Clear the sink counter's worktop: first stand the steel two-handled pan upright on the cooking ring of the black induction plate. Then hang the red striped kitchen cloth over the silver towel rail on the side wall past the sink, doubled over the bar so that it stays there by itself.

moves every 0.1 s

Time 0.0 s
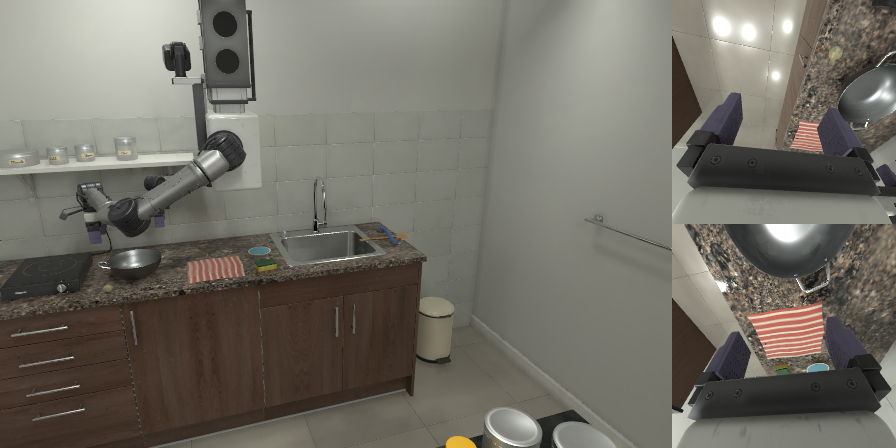C518 R304658743500600500468500595094e347616812 L278646657500600500468500595094e338607601

hold
R498500497 L504503502501499500500
R495500493 L511508504502497501494
R494500490 L520514507503494502500
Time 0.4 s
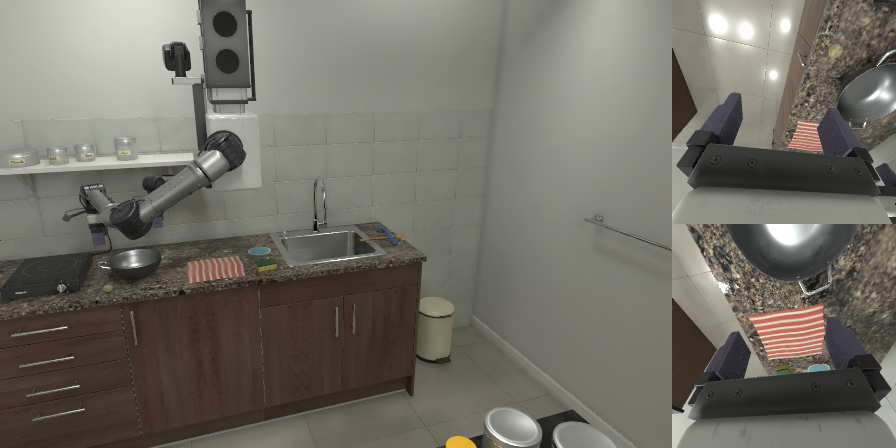C518 R303658741500600500468500595094e346617811 L281648658499600502465498594094e339609601

R493500489 L528520511504492504490
R493500490 L534524516505490504500
R493500490 L538526519505489504492
R493500490 L539526521506488505500
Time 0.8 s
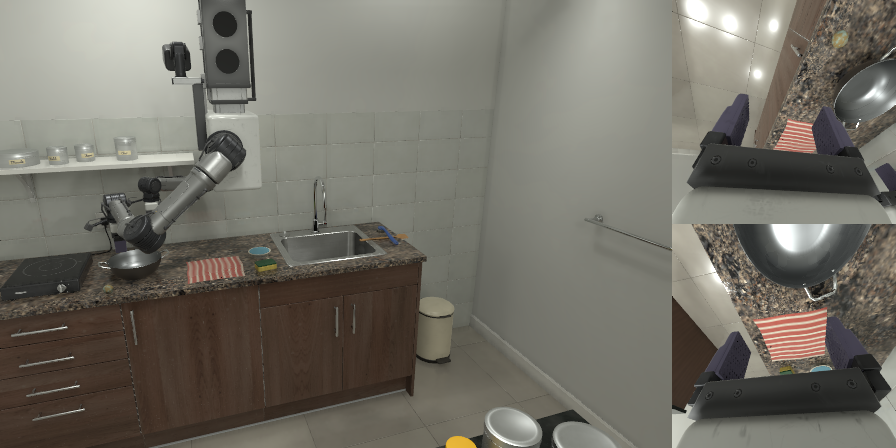C518 R300658737500600500468500595094e343621806 L294657664493599507453490588079e350620598

R493500489 L540526524506488505496
R493500489 L539525526506488505500e530527504
R493500490 L538524528507488505495e529525507
R493500490 L536522529506489504500
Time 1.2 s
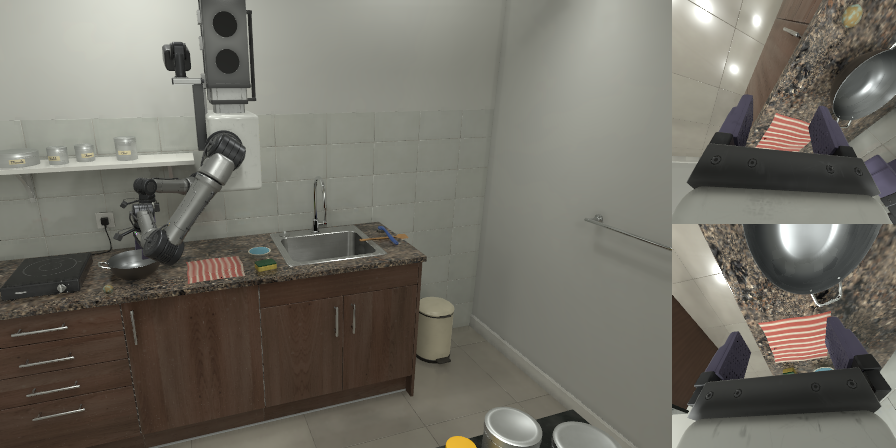C518 R297658732500600500468500595094e340624801 L313669677482597515438477575070e363632600

R493500490 L537522531505489504496
R493500490 L535520534505490504500
R493500490 L535519535505491504495
R495500493 L533518536505491504500e527518523
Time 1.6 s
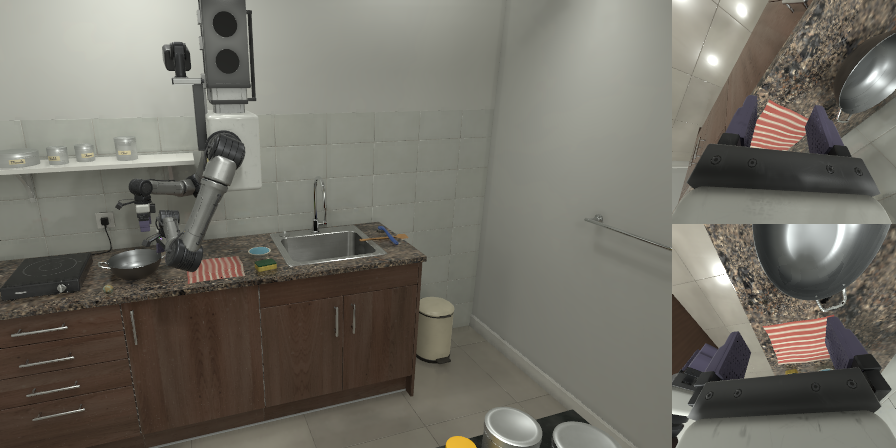C518 R293658727500600500468500595094e336626796 L329678691474595519429467562061e376642609

L533517537505490504497e527516525
R500500500 L530515536505491504500e526514527
R500500500 L527513535504492503500e524512527
L520509528503494503500e518508522
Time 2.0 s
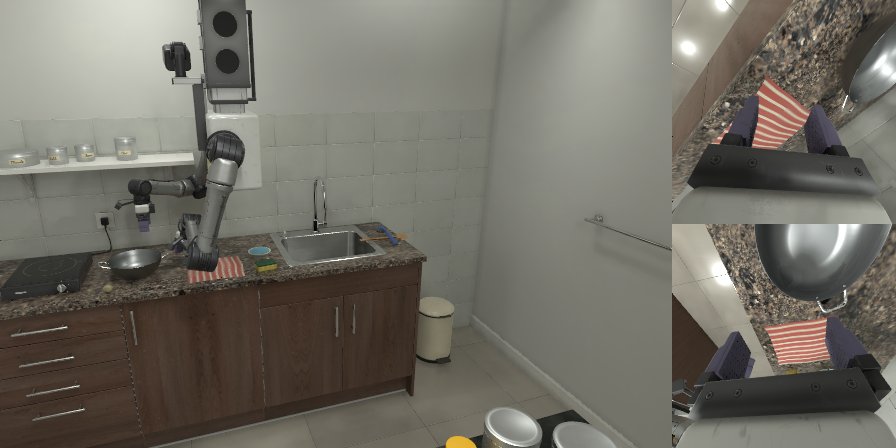C518 R293658727500600500468500595094e336626795 L341684707466592521423460550058e387649620

L514506519503496502500
L508504511502498501500
hold
hold
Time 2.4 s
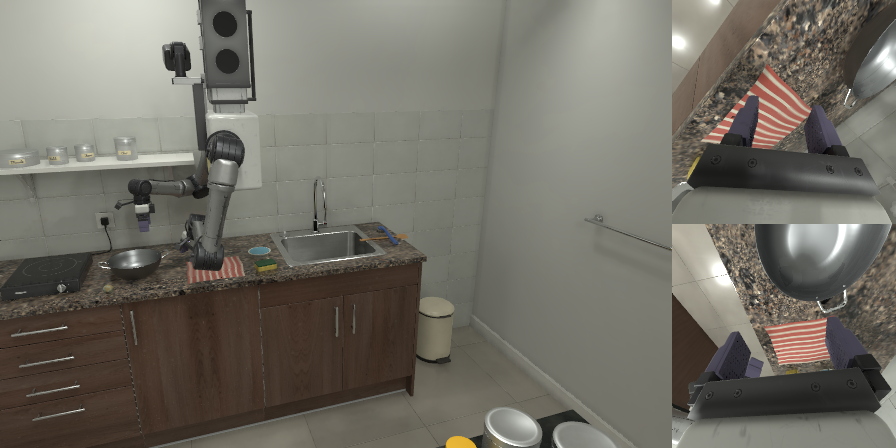C518 R293658727500600500468500595094e336626795 L344685711464591522423458547058e391650625

L500500499
hold
B503500497
B512500490
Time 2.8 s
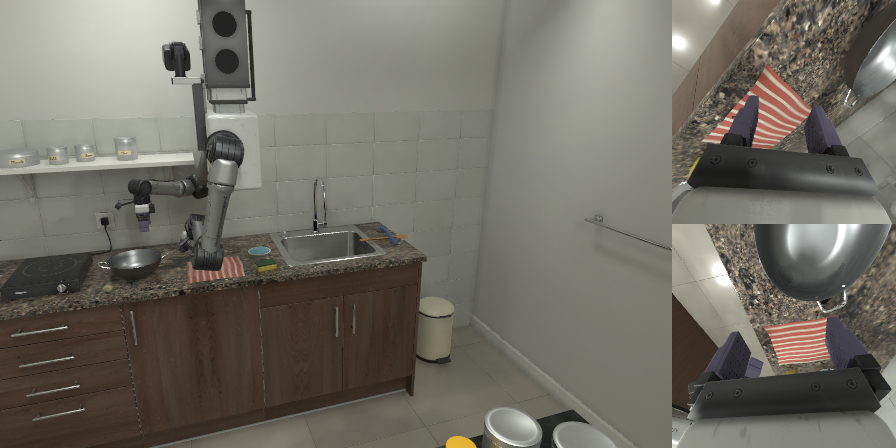C518 R293658728500600500469500595094e336626795 L344685711464591523423458548058e391650625

B524500479
B536500469
B546501461
B554503454
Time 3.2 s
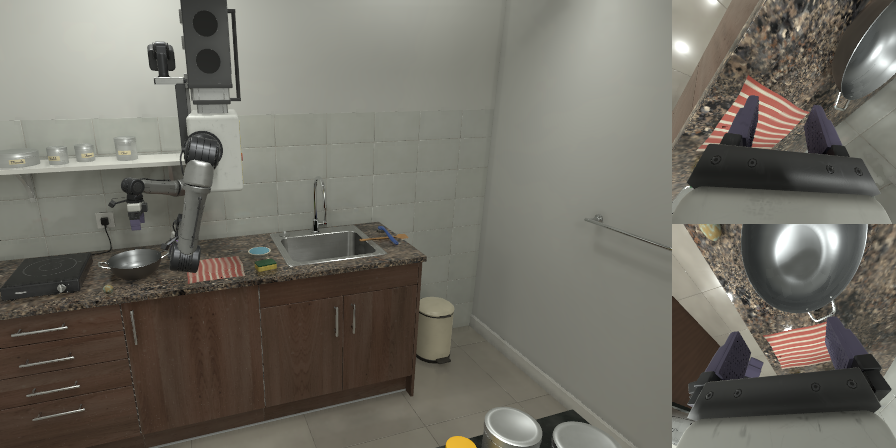C518 R281658733500600500478500598094e332626796 L330685711467591526428458555058e371650622

B560506449
B564508445
B564510445
B562513446
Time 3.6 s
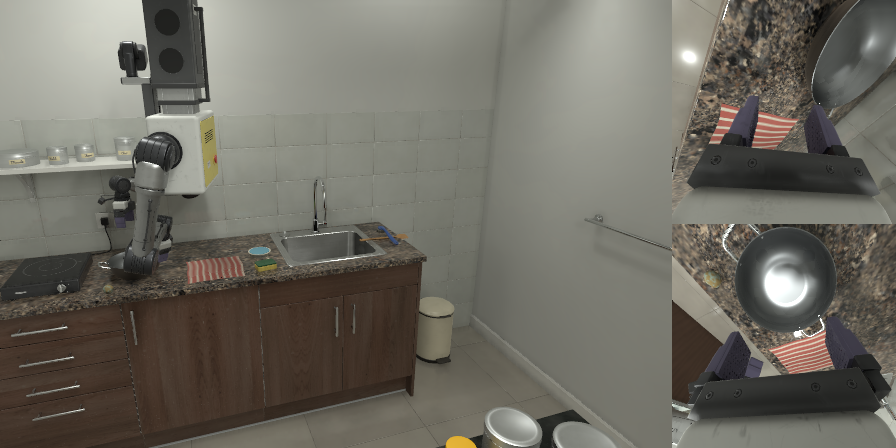C518 R266658740500600500492500600094e324626795 L311685712470591531437458565058e335650616

B557515449
B551515453
B543514461
B533513470
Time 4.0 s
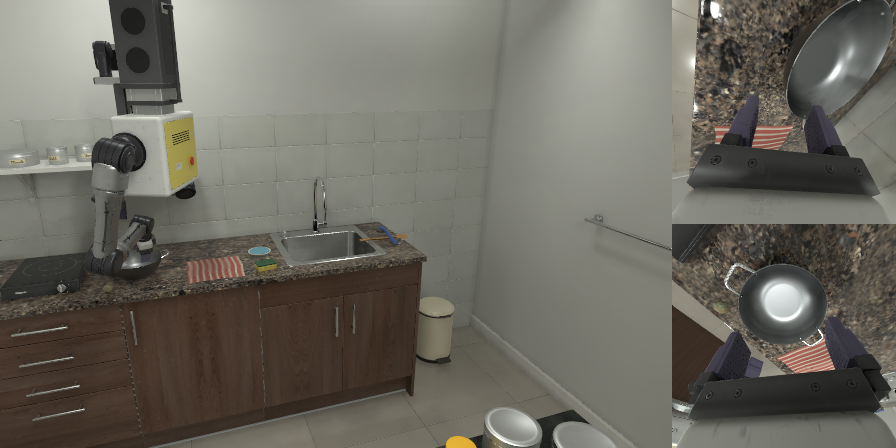C518 R252658746500600500508500600094e319626792 L292685711476591535448458574058e305650614

B522509479
B511504489
hold
hold
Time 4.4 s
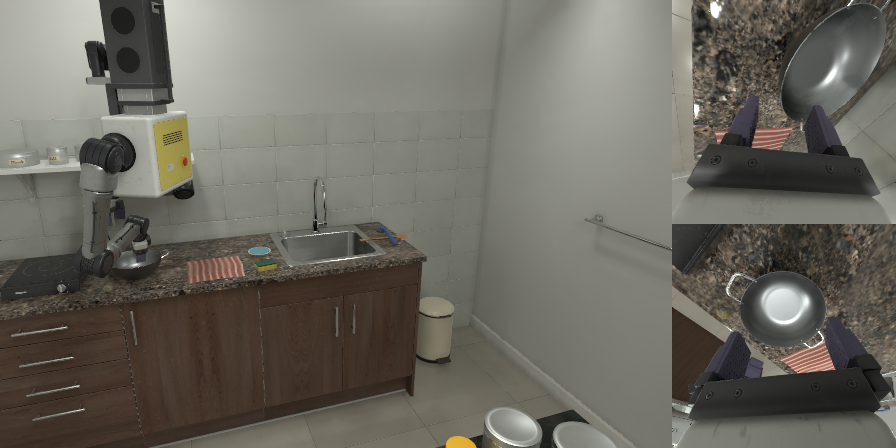C518 R250658747500600500511500599094e318626791 L289685711477591535450458575058e296650613

hold
hold
hold
L500501500500500500496
L499506502
